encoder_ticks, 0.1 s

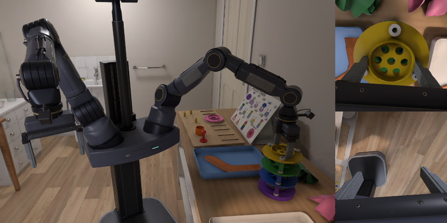R joints 3 9 -8 96 -19 73 -5, 411 -344 1098, 0 0 -100, 0 -100 0, 110. L joints 7 48 -28 59 3 67 34, 570 435 958, 0 0 -100, 87 -50 0, 85. Torso joints 549. Base. Camera 1019 -336 1410, -82 46 -34, 50 87 -3
2079,2146,1961,3135,1827,2880,1990,110,2130,2592,1730,2725,2077,2812,2433,85,549,0,0,2048

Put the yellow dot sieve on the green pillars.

2079,2146,1961,3135,1827,2880,1990,110,2131,2593,1731,2722,2076,2815,2429,75,549,0,0,2048
